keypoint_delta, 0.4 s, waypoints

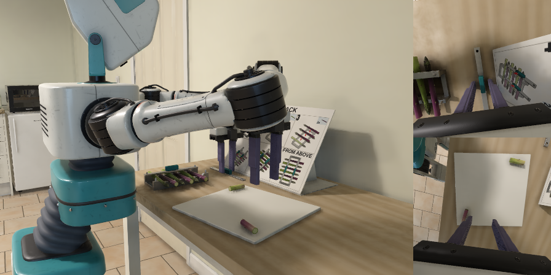R 146 254 849, 0 100 0, 80 0 60, 59. L 77 354 1298, 1 100 0, 83 0 55, 36. Base. Camera 376, 0 18 98, 100 0 0

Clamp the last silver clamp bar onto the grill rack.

R500500500 L501502500470500480530500520
